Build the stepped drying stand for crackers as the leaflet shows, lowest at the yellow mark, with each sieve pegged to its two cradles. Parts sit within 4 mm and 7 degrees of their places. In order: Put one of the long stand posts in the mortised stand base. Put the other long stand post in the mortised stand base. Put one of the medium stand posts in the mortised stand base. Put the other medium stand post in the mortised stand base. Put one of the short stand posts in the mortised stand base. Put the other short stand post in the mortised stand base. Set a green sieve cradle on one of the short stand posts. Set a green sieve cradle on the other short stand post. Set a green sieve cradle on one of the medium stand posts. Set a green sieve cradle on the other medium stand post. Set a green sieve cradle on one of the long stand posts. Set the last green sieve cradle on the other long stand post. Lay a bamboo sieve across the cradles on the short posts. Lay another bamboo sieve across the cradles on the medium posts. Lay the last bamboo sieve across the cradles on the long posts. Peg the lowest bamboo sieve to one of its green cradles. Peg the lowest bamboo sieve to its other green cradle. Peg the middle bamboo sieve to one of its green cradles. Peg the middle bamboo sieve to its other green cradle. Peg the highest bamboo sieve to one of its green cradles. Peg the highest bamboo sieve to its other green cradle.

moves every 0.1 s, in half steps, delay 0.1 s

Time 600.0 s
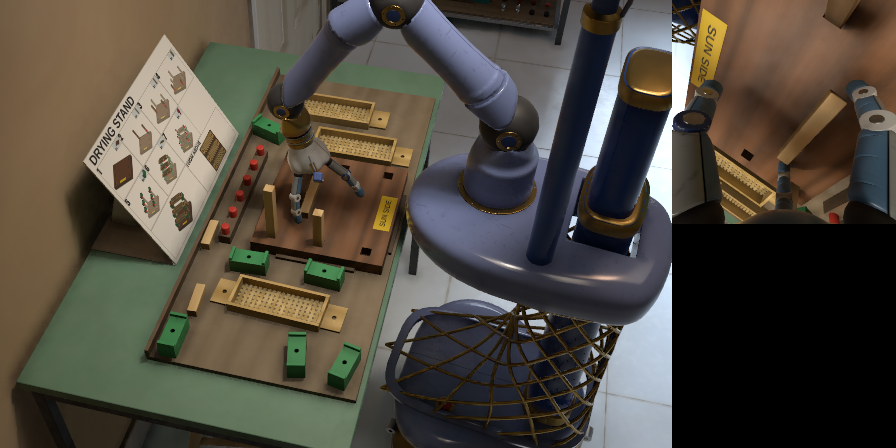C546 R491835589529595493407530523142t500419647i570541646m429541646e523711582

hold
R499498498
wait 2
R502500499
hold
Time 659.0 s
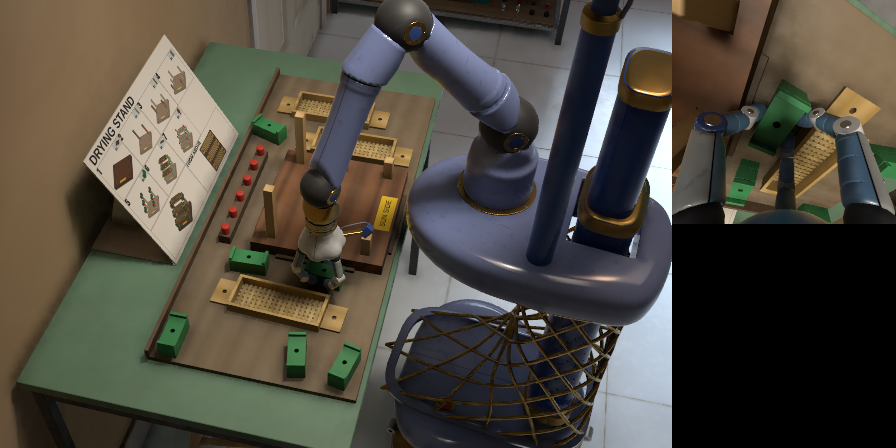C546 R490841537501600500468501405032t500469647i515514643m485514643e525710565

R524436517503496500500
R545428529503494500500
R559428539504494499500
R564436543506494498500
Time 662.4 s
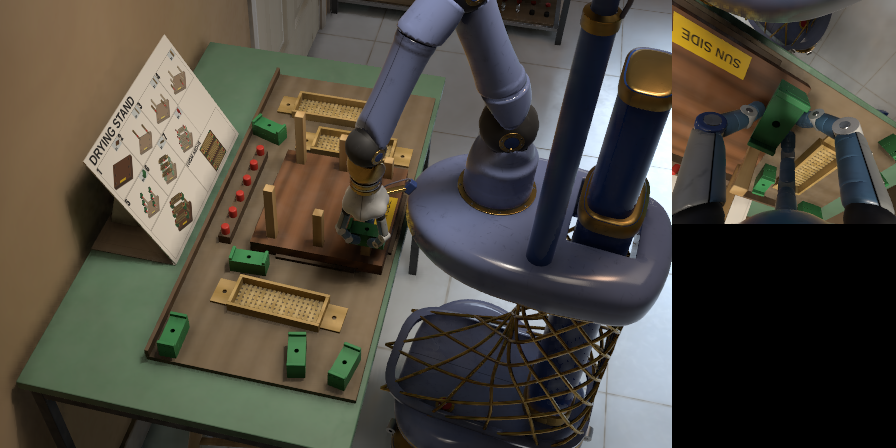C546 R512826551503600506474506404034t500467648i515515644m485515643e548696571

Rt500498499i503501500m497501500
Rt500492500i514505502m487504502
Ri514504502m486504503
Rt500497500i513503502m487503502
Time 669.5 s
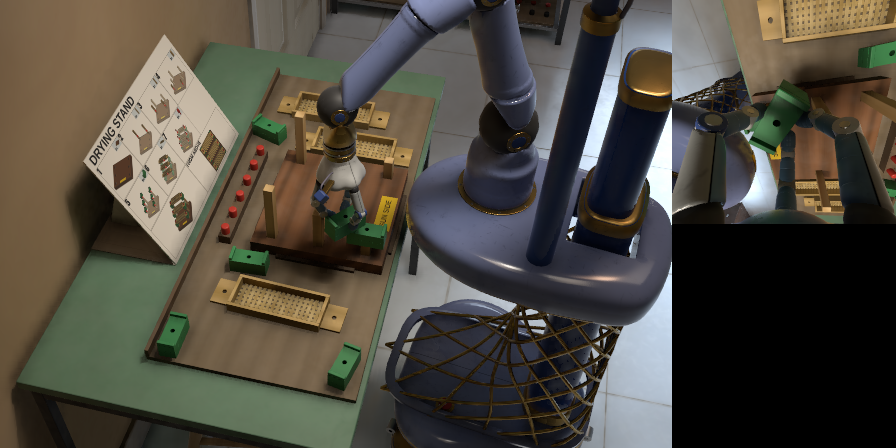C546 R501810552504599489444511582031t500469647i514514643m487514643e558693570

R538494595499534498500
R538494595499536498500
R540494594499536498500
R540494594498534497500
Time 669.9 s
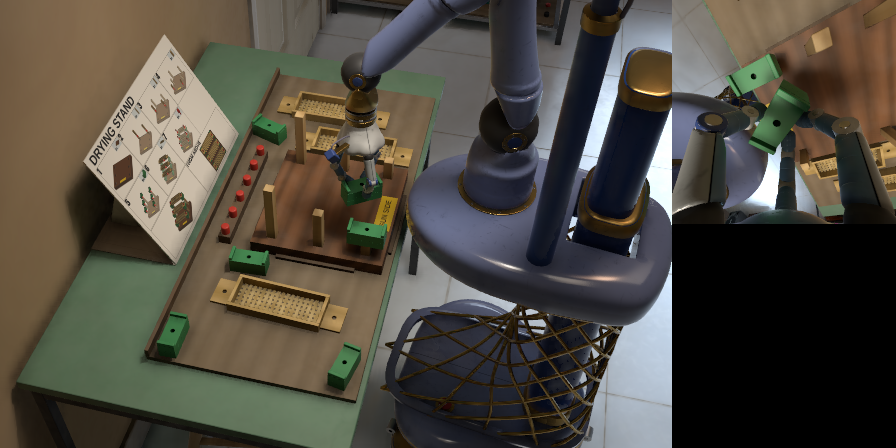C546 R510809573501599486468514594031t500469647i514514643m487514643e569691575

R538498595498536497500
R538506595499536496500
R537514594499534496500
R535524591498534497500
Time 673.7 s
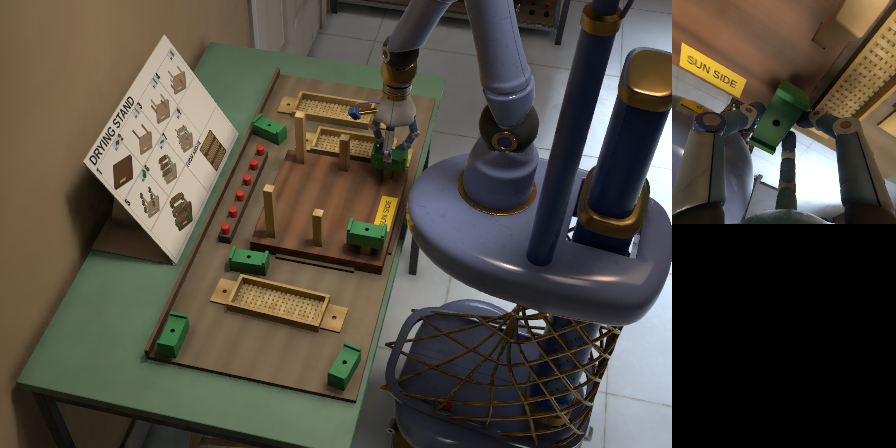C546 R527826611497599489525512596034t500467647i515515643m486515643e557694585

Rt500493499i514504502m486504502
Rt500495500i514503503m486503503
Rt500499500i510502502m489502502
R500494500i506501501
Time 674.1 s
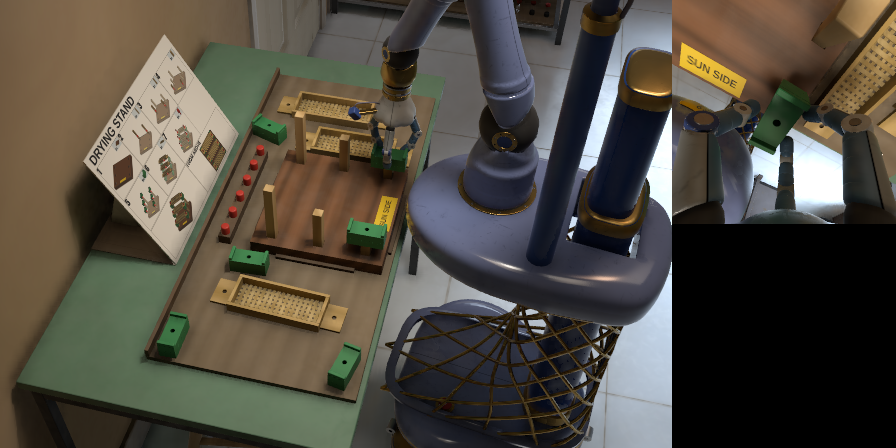C546 R527826611497599489525512596054t500460646i527519645m474519645e557694585

R498472501m496500501
R497448502502502499500
R486426508502504499500
R471414518502508499500
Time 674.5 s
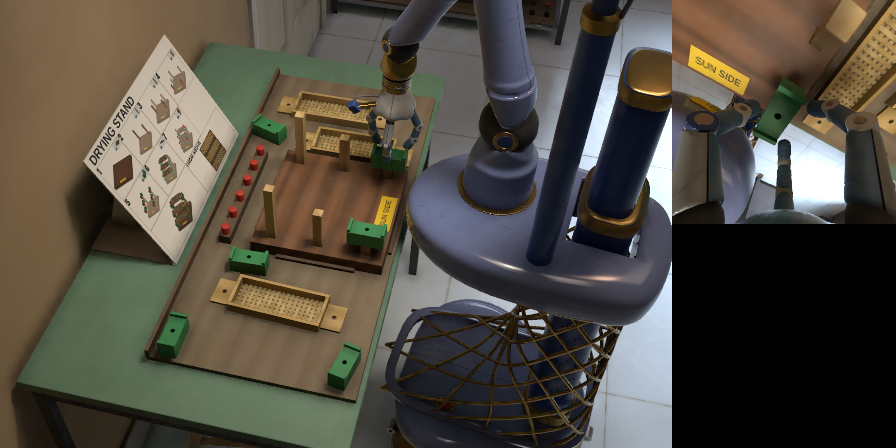C546 R527820611497599489526511596060t500461647i532519646m467519647e563692583

R449422531502510496500
R431440541502508496500
R417460549503508498500
R411476554503510498500e416518510
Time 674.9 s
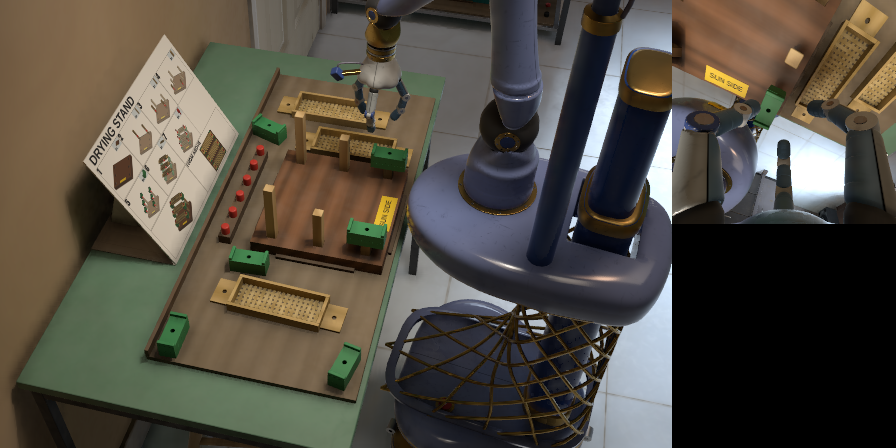C546 R517803618498600491532509594061t500461647i533519646m467519647e568691581

R408490553502510499500
R406498554503508500500
R407504556504508499500
R409508555504510499500
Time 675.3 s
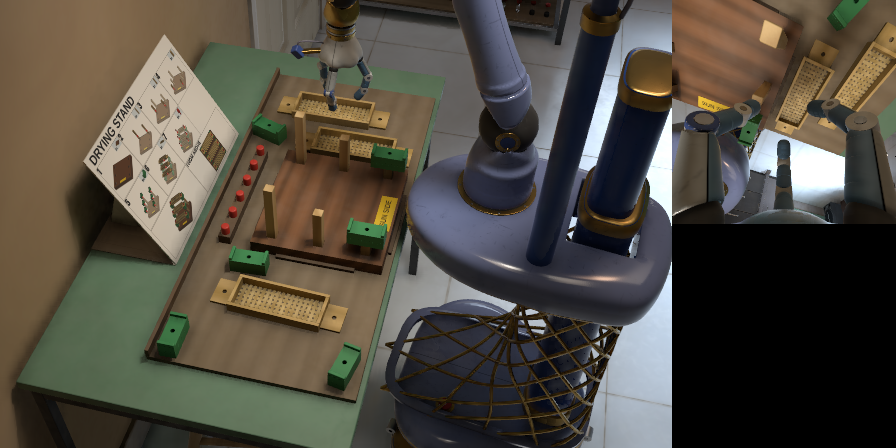C546 R497800630499600493539506592061t500461647i533519646m467519647e549696584

R408518553503510500500
R411528554504508502500
R415540553504508502500
R421554548504510502500
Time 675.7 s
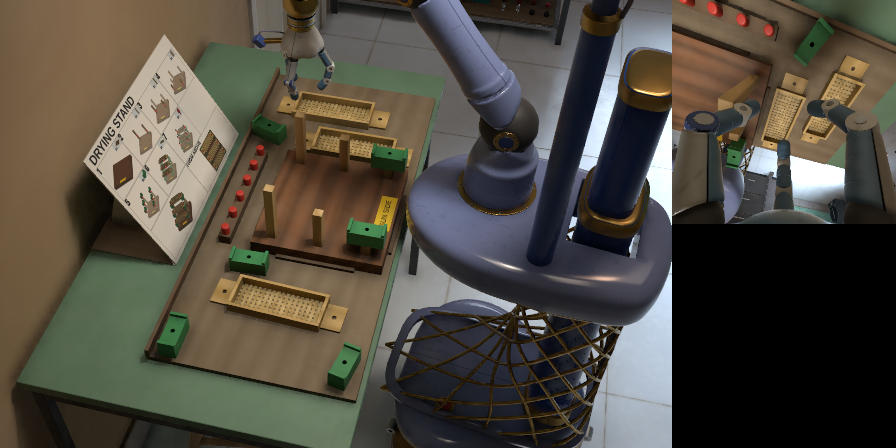C546 R477804642500600496545504589061t500461647i533519646m467519647e530708591

R433572540504510502500
R446584531506508501500
R463586521506508501500
R479580512504508502500
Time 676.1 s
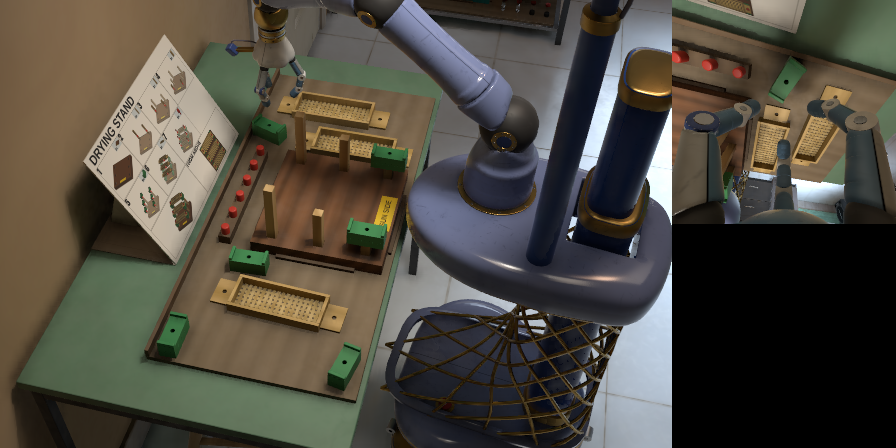C546 R462818651501600498551501586061t500461647i533519646m467519647e516724599

R490566507
R495548503501502502500
R498526501501502502500
R500508500
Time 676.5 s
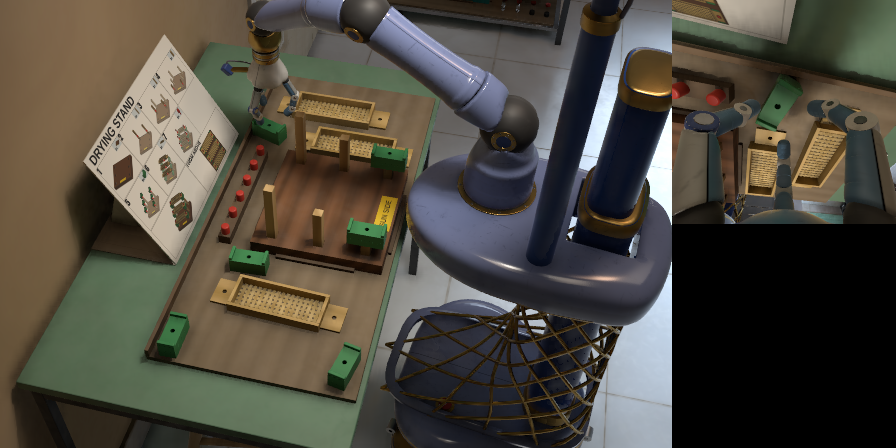C546 R459832653501600500554500584061t500461647i533519646m467519647e511733601

hold
hold
hold
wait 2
R502514499
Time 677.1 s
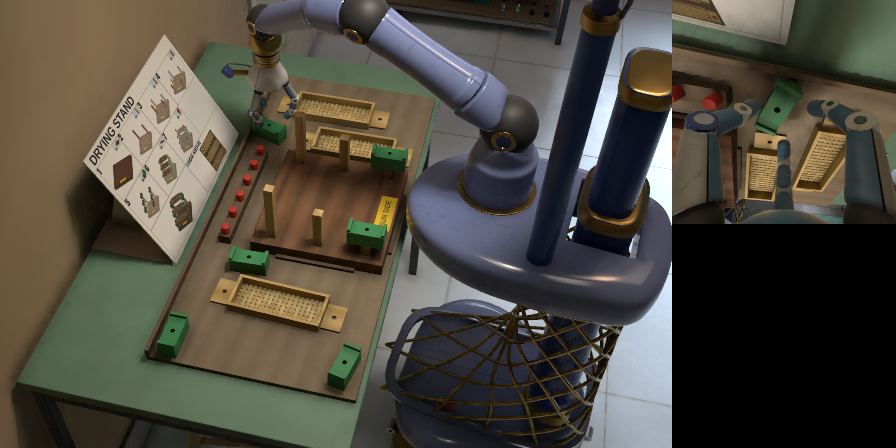C546 R459833653500600500555500584061t500461647i533519646m467519647e510733601

R503528500
R501530502499502498500
R500526500t500503500i499499501m503499500
R500520500500500500500t500508500i494496501m508496500
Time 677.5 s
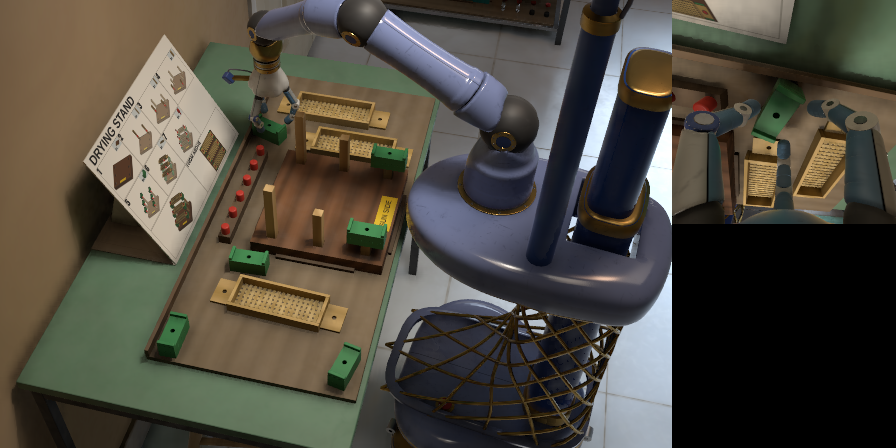C546 R460838653501600500555500583061t500461647i533519646m467519647e509735602

R500514500t500512500i490494500m511494500
R500508500t500512500i489493500m511494500
Rt500501500i495497500m504497500
Rt500505497i496496497m504496497
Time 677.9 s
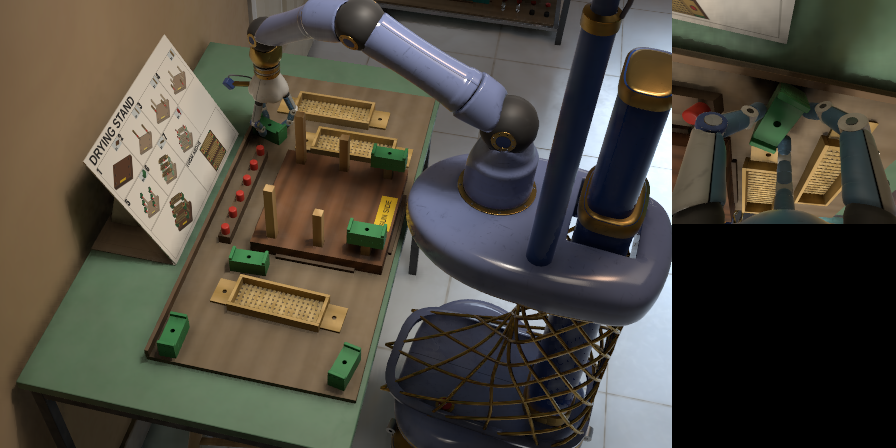C546 R460842653501600500555500583044t500469647i525516647m475516647e508737602

Rt500510495i491492494m509492494
Rt500515494i488490493m512490493
Ri491491496m509490495
Rt500517495i495491498m506490497
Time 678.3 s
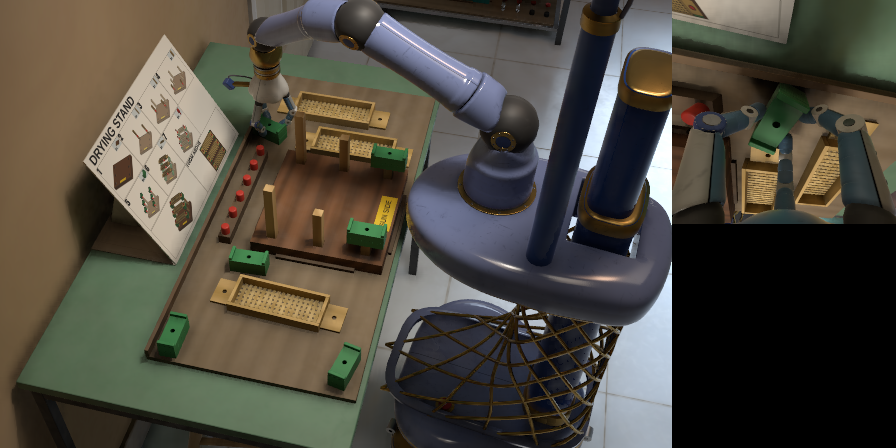C546 R460842653501600500555500583036t500469646i519514644m481514644e508737603

Rt500515495i499490499m502490498
R501496502m502489498
R503476500i500489498m501488498
R503452498
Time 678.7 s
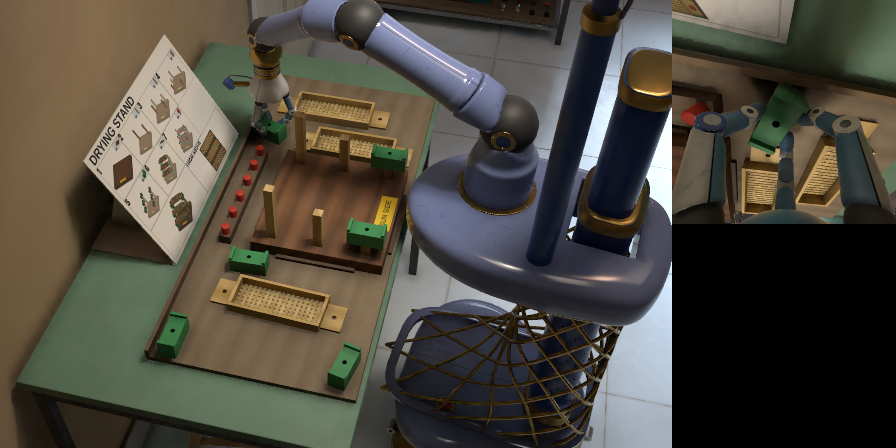C546 R460842653501600500555500583033t500469647i517513644m484513644e509737603

R514432488500496500500i493492496m508492496
R528422478498490501500
R538418468498488501500
R547422462497490500500m504491496
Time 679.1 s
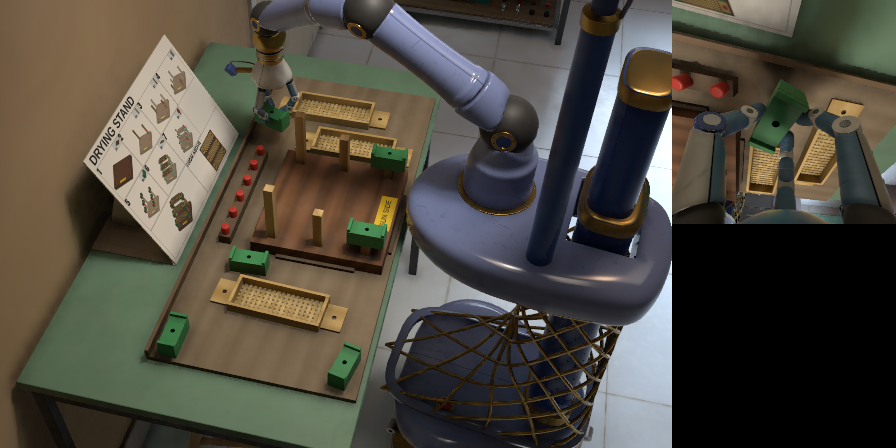C546 R463828650500600500552500585031t500469647i515513644m486513644e514727599

R553426457497490500500i497492497m501491497
R556430455497488500500
R558432454496488498500
R558434454498490497500i496493497m504492497
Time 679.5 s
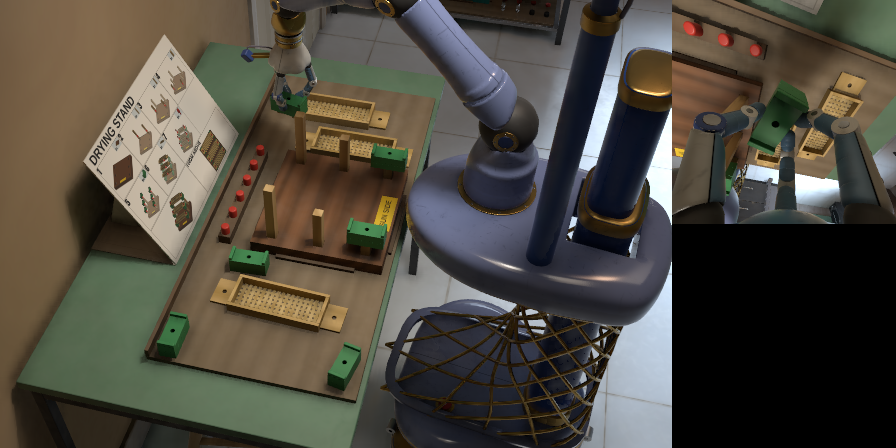C546 R474812641499600499545502589030t500468647i513513643m487513643e526711591

R559436451499490498500
R562438449497490500500
R566446448496490498500
R568462447496488498500
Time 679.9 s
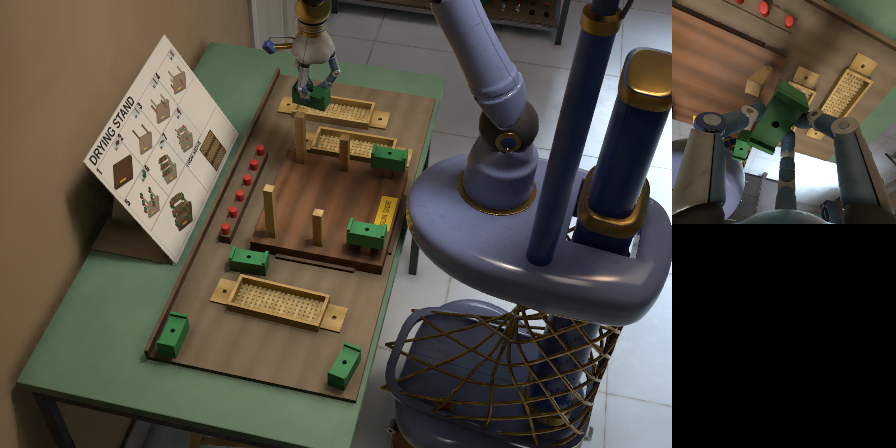C546 R486798631498600498538503593030t500469647i513513643m487513643e543699584

R563498448497488500500
R555532453497490500500
R537554469497490500500
R518562484497492500500
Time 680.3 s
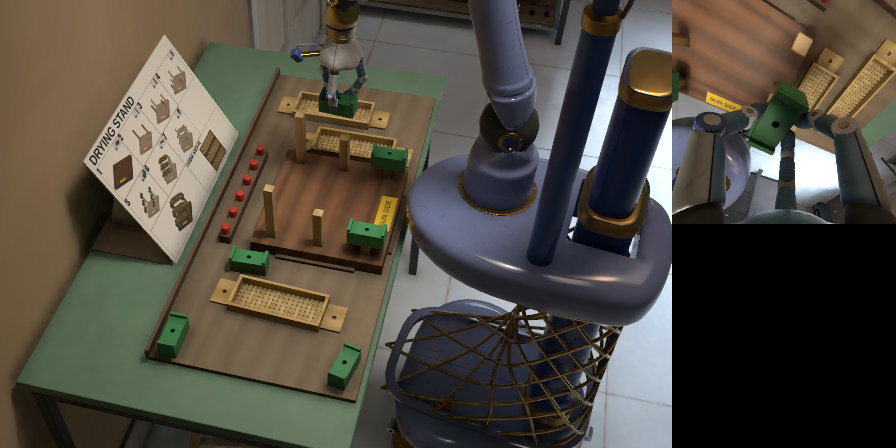C546 R500796619498600496530504595029t500469647i513513643m487513643e559693580

R508554494499494498500
R503540498
R502520499500498500500i497492497
hold
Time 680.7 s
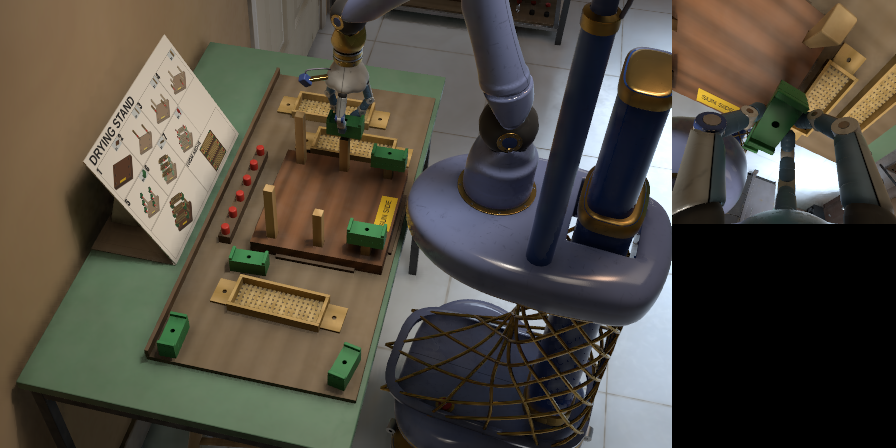C546 R503808617499600495525505597029t500469647i513513643m487513643e554694581

R500498500
hold
hold
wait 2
R498502501498500501500
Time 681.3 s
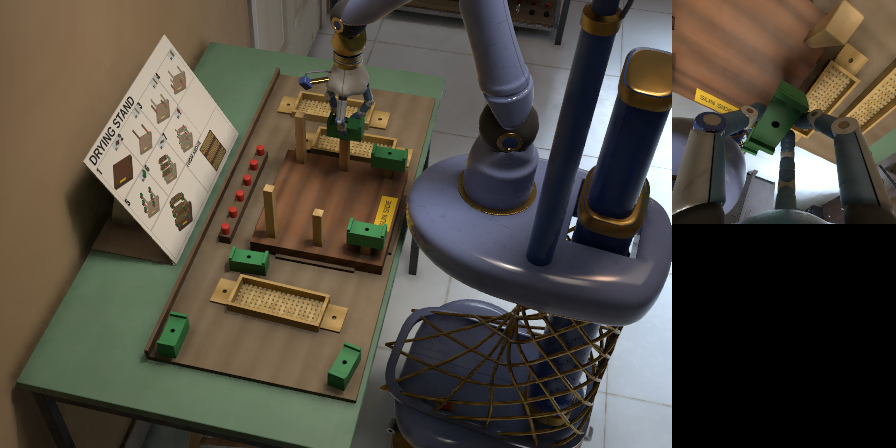C546 R503809617499600495525505597029t500469647i513513643m487513643e553694581

R497506502497500500500
R497508502
R498510501
R500510500
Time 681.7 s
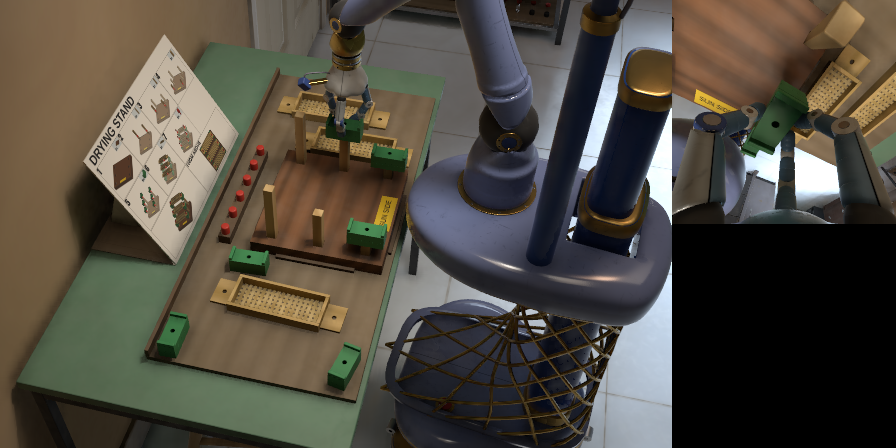C546 R502810617499600494525506597029t500469647i513513643m487513643e552695582

R500510500
R500510500
R502510499i498491498
R502510499
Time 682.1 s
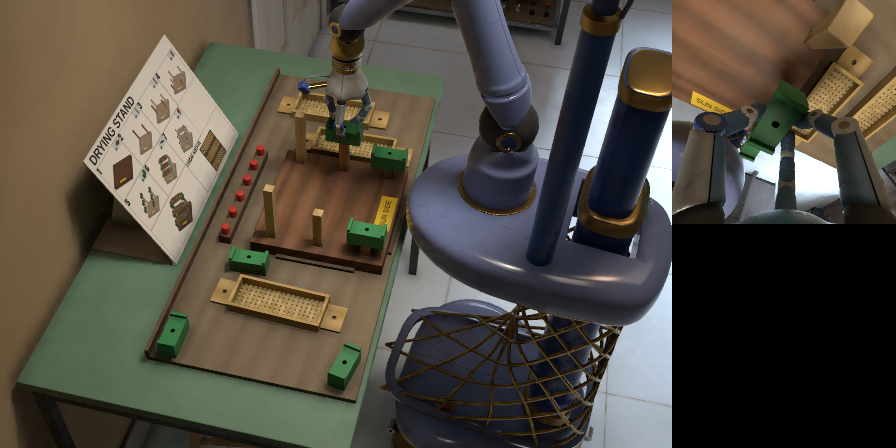C546 R502813617499600494525506597029t500469647i513513643m487513643e550696582

R500512500
Ri496493497
R500502500
hold
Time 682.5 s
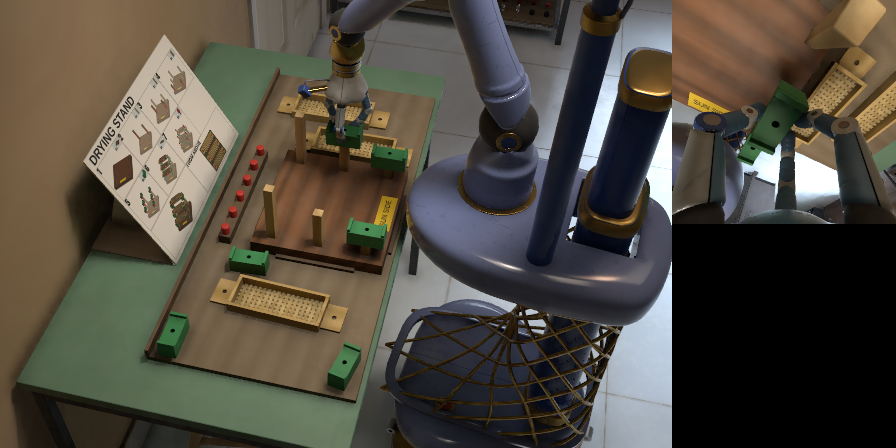C546 R502815617499600494525506597029t500469647i513513643m488513643e549696583

hold
Rt500515495i496494497m504494497
Rt500510497i501497500m499497500
R500498500t500500499i512503503m488503503
Rt500494500i518507504m481507504
Rt500492500i519507503m480507503
Ri514504502m484504502
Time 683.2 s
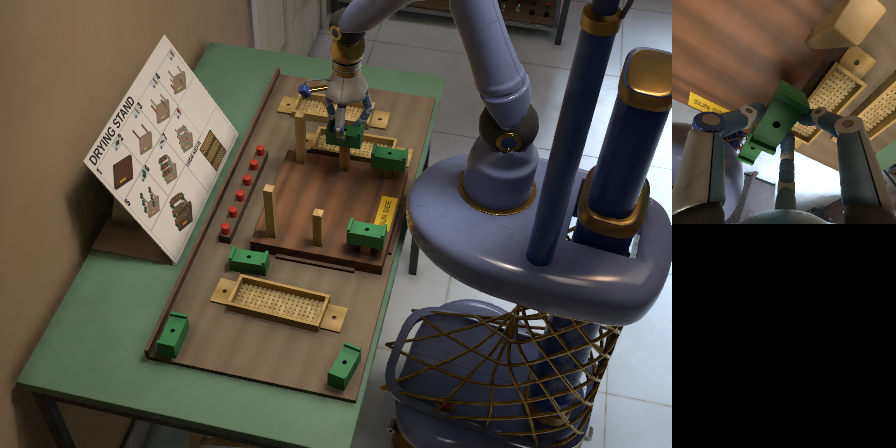C546 R502815617499600494525506597042t500467646i521516645m479516645e549696583

Rt500497500i506501500m493501500
R500500500i502499500m498499500
R500496500m501499500
R500474500500498500500
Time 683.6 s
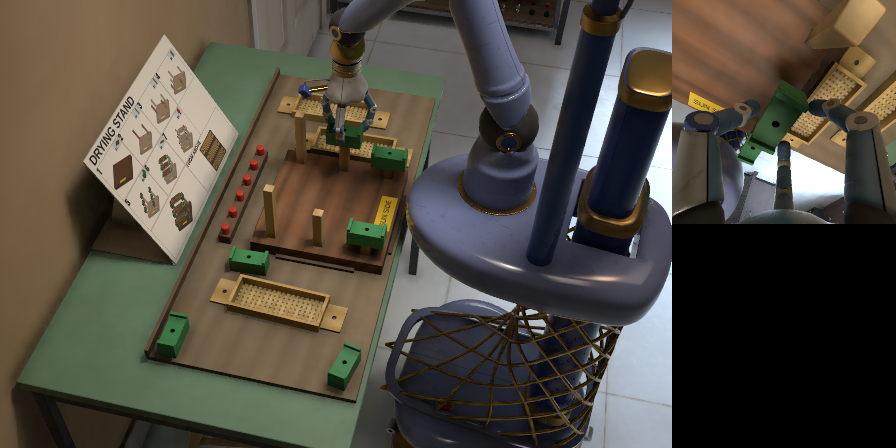C546 R502815617499600494525506597062t500461647i534520646m466520646e549696583

R500450493500496500500
R500440466500486500500
R500444438500476500500
R499466415501472502500
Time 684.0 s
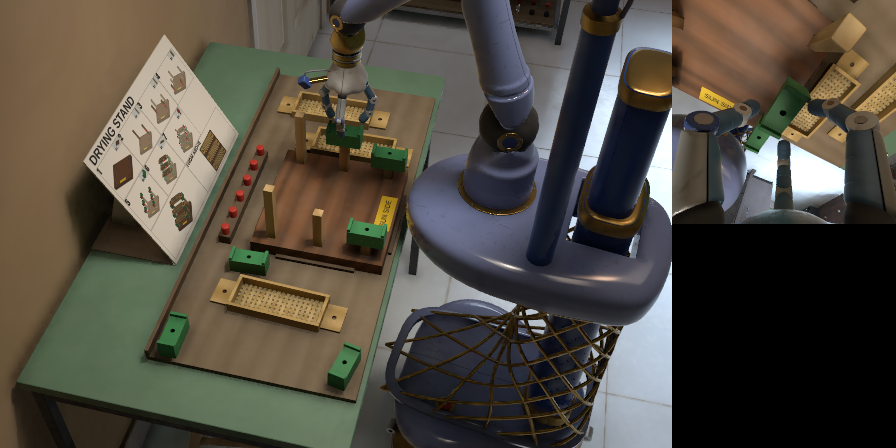C546 R502805614499600494520506598062t500461646i534520646m466519647e556693581

R497490402501470502500
R496508397500470500500
R496518397500472500500
R499522398500472500500
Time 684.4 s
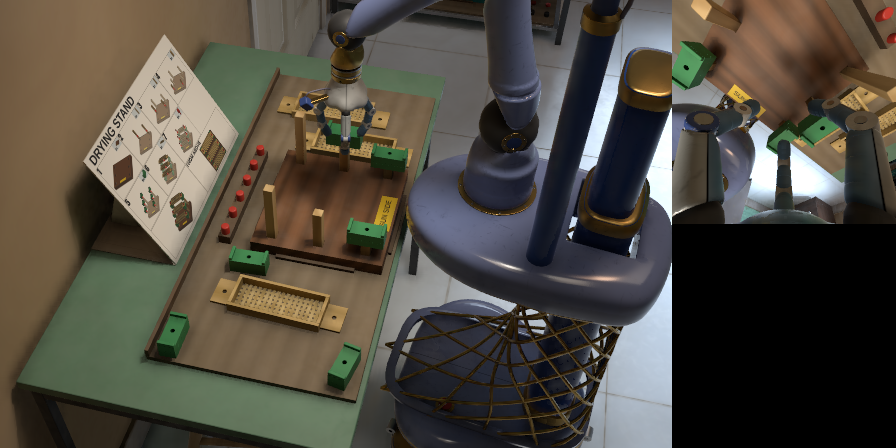C546 R501802594499600495498505600062t500461646i534519646m466519647e565691577

R499524398500470500500
R497528399501470502500
R497528399500472503500
R497528399498472501500
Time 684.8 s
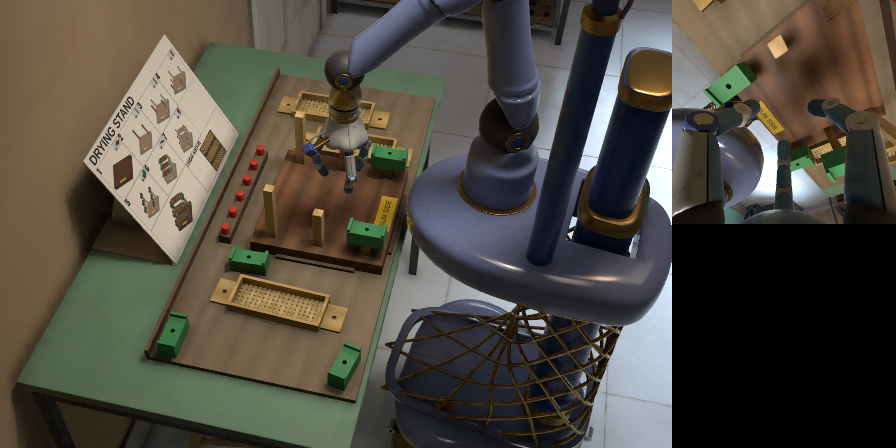C546 R501807571500600497475503597062t500461646i534519646m467519647e563692573

R497528399500470500500
R497528399500470500500
R496528397498470501500e467514457
R499528398498470501500
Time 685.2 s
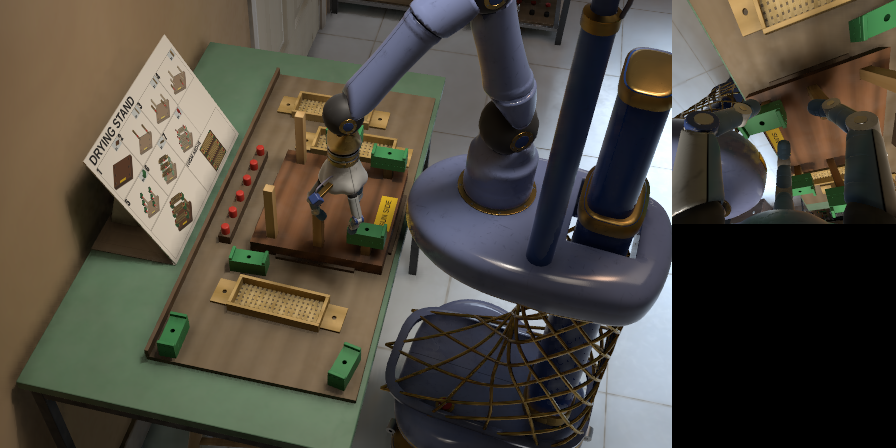C546 R500814549500600498455502589062t500461646i534519646m467519647e556694566

R497528399498472501500
R497528399500472500500
R496528397500470500500
R496528397498470501500
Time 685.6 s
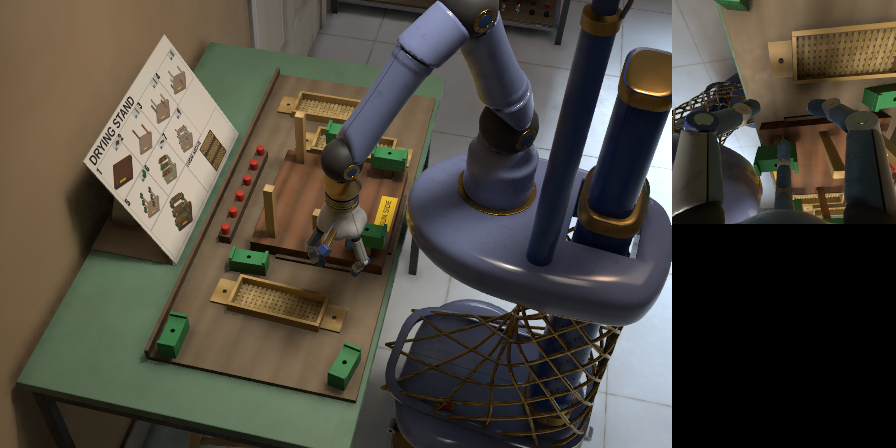C546 R499820527501600499436501577062t500461646i534519646m467519647e548698555

R497528399498472501500
R495526400498472501500
R495528400500472500500
R496528412500474500500
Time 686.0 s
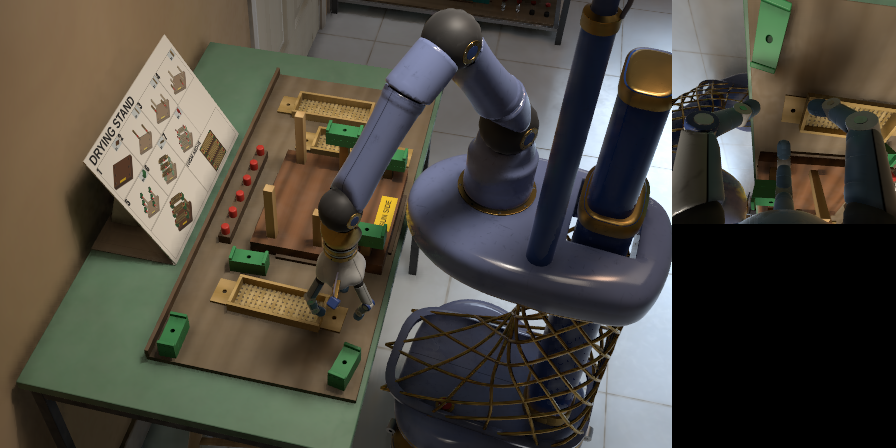C546 R498826504501600500420501561062t500461646i534519646m467519647e541706543

R497530426498478501500
R497528451498482501500
R498526470498488501500
R500516486
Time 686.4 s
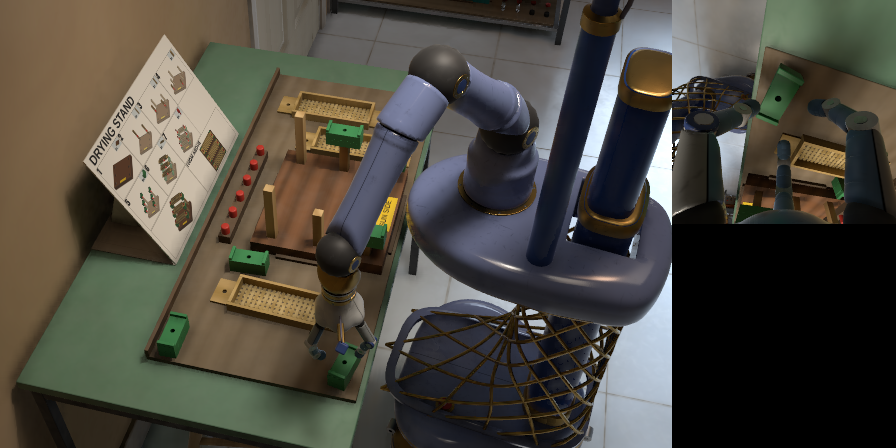C546 R498832488501600501411501546062t500461646i534519646m467519647e537714533

hold
R498500501
hold
hold
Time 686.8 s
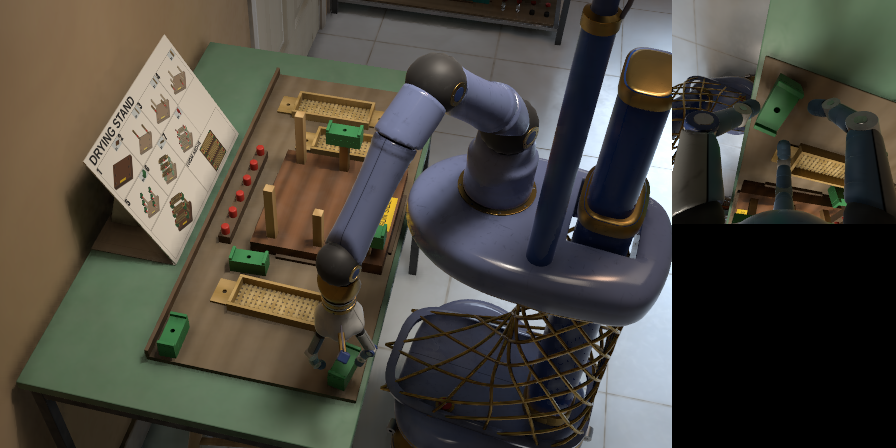C546 R498835486501600500410501544062t500461646i534519646m467519647e536716532

hold
hold
R501512502501498502500
R501526502
R500530500
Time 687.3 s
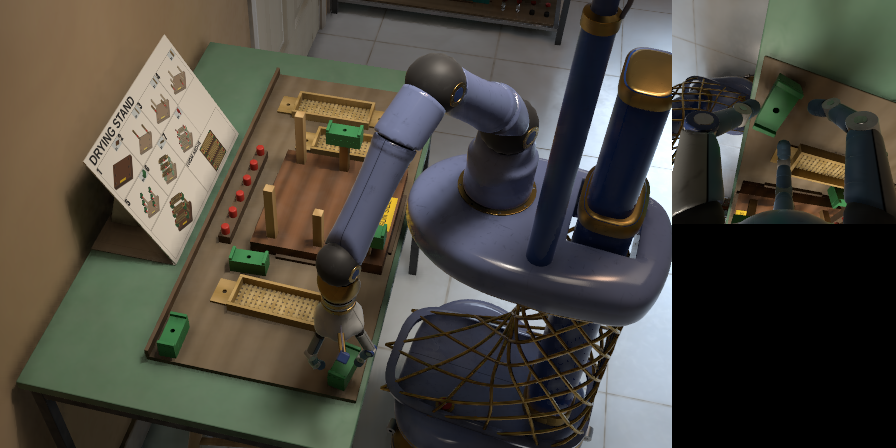C546 R498836486500600500410500543062t500461646i534519646m467519647e536716531

R498526501t500503500i498499500m502499500
R500520500t500508500i493496500m507496500
R500514500t500512500i490494500m510494500
R500506500t500512500i490494500m510494500
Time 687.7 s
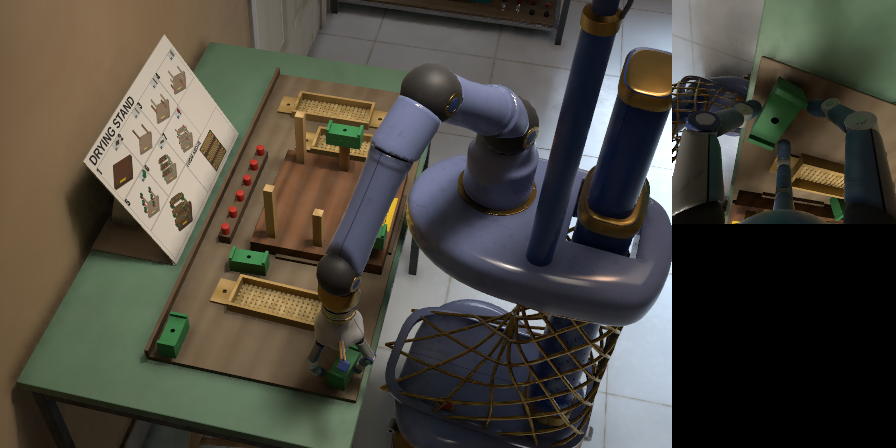C546 R498842486500600501410500543057t500464647i532518646m468518647e534719529

Rt500497500i490494500m510494500
Rt500505498i497497498m504497498
Rt500511495i493493495m508493495
Rt500518494i491492494m509492494
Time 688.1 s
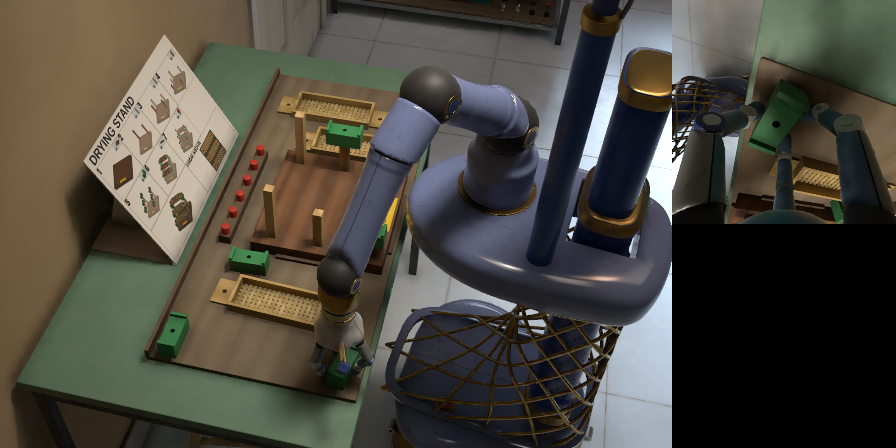C546 R497842486500600501410500543041t500467647i522514647m478514647e534720529

R500500500t500515495i489492494m511492494
Rt500516495i490491495m510491495
hold
R501496502i495492497
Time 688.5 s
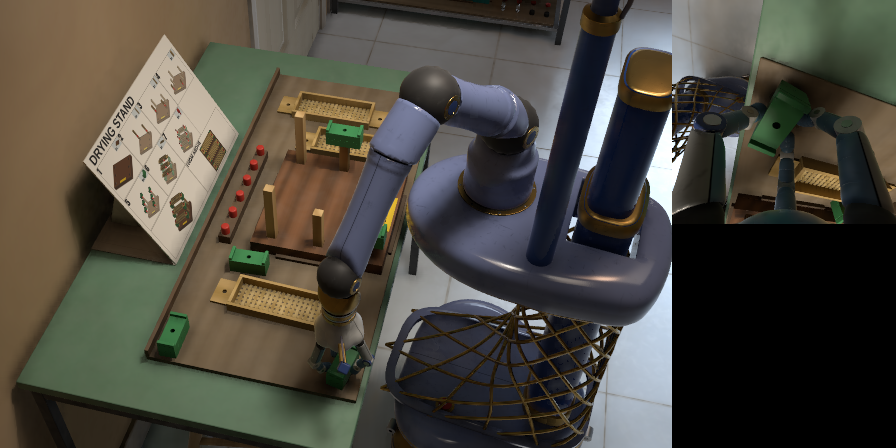C546 R497843486500600501410500543032t500469646i515514643m486514643e534720529

R500474503500502500500
R499452508500506500500
R496448532500518500500
R492456555500532500500
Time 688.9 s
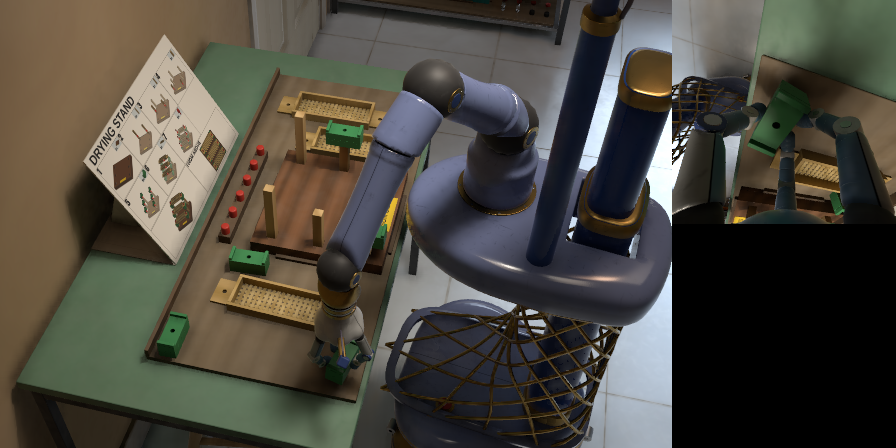C546 R497837487500600500411500545031t500469647i515514643m486514643e535717531

R491464567500536500500
R491470570499536498500
R490472573497538500500
R491474570500538500500
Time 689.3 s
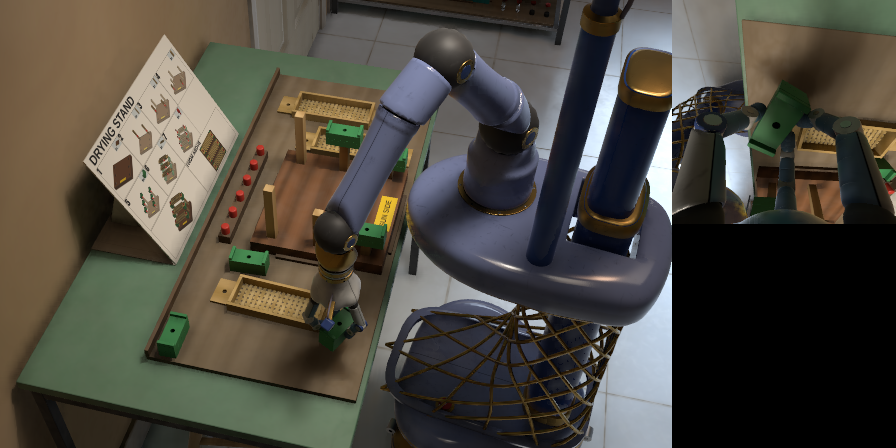C546 R496829501500600499425500566031t500469647i514514643m486514643e539708540

R490474573500538500500
R489474571499536498500
R490472573499536498500
R490474573499538498500
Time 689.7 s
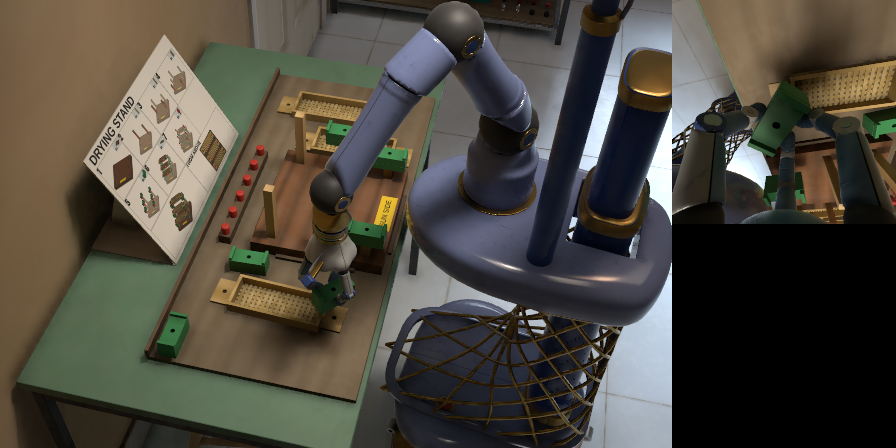C546 R493823517499600498447502585031t500469647i514514643m486514643e543702549

R492474572499538498500
R489474571500536500500
R489474571500536500500
R490474573499538498500
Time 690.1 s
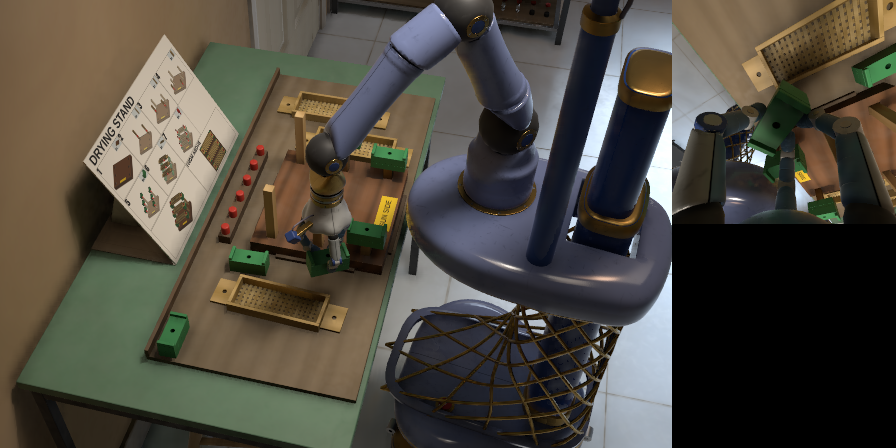C546 R492817533499600497474503596031t500469647i514514643m486514643e548698556

R490472573500538497500
R489474571500536497500
R491478570499534498500
R491482567499534498500
